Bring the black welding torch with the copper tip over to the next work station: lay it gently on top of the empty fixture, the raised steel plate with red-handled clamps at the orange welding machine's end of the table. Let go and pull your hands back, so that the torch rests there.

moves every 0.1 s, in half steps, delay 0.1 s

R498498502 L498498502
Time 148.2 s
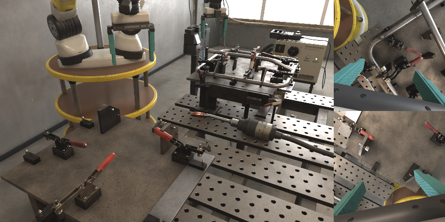C529 R472569468500600500403500475110e413484531 L563588627500600500597500525110e493470610

R484498505 L499500490500506500500
R463500510 L502502468498516498500
R443498514 L505502450498524496500
R429498519 L506504438498528496500
R420498521 L509506430496532494500
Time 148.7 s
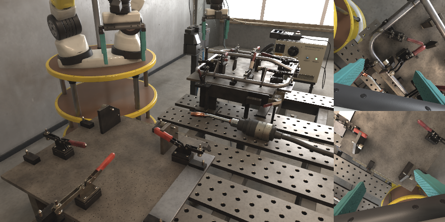C529 R463569470500600500403500475110e408480534 L565589618502600499599498511110e492469609

R416498523 L511506427497536492500
R416498525 L511506425497536492500
R414498522 L511506425497536492500
R414498522 L511506425497534490500
R414498522 L511504425497534490500
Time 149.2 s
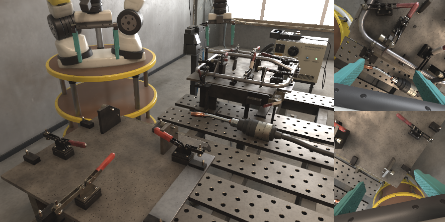C529 R440569476500600500403500475110e393472543 L568591597508600495597491477110e493469606

R416498521 L511504427497534490500
R416500521 L511506427497534488500
R416500521 L513508429497534486500
R416500523 L513512431499534486500
R416498523 L513516431499534486500
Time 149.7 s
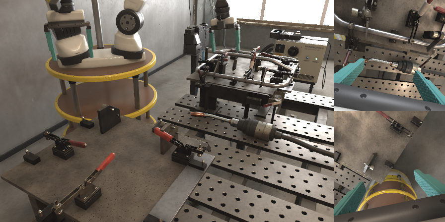C529 R417569481500600500403500475110e380467552 L572593576516598489583480447110e495470603

R414498522 L514520433499534484500
R414498520 L516524439501534484500
R418498521 L516530443503532484500
R429498519 L518534445503532482500
R439500516 L517538449503532482500
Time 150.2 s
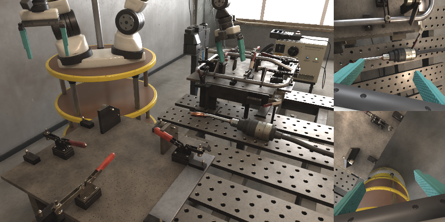C529 R395569487500600500403500475110e371464563 L577601558525595484558472423110e502474598

R451500513 L517542455503532482500
R461498512 L519544459505532482500
R473498508 L520546465505530482500
L520548469505530482500
L520552475507532482500
